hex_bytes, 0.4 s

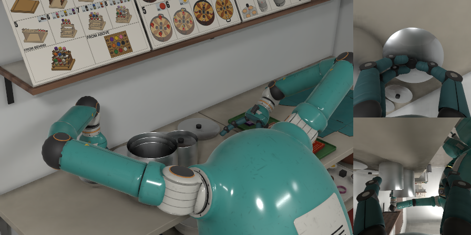R 234 1012 1730, -60 58 -55, 67 0 -74, 126, tips 0 -75 145, 12 74 147, -12 74 147. L -243 1034 1553, 8 100 -1, -99 8 13, 11, tips 0 15 130, 12 -15 131, -12 -10 131. Base. Camera 1110, 1 47 88, 100 -1 0

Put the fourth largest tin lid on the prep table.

80080080080080080000080080080080080080080080080041F96189B7F68047F9FFF800800800800800800800800800800800800
